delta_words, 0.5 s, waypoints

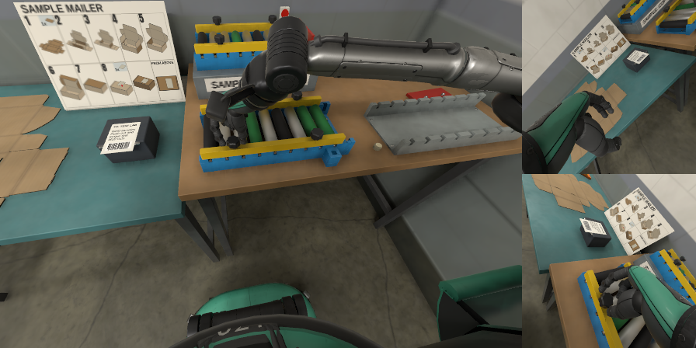R -55 298 303, 0 100 0, -77 0 64, 7, tips -2 31 125, 32 60 125, 7 45 70, -10 42 62, -22 41 56. L -586 181 22, 0 100 1, -2 1 -100, 46, tips 15 -16 124, 24 -78 126, 7 -77 125, -10 -40 66, -22 -39 59. Base. Head -10 45. Camera 1243, 2 81 58, 100 -3 0

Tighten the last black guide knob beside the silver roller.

R right 0 close 7t512507499i491492497m500500500r500500500l500500500 L right 0 close 1t500499500i500500500m500500500r500500500l500500499 B500500500 E499500
